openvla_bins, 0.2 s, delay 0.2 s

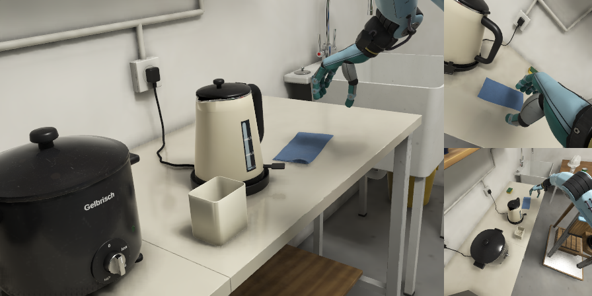R 267 -121 1117, -3 90 44, -78 -29 55, 64, tips 15 7 124, 21 86 125, 4 86 125, -13 87 122, -28 89 109. Camera 1276, -7 -93 -36

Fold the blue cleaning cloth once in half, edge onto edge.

done
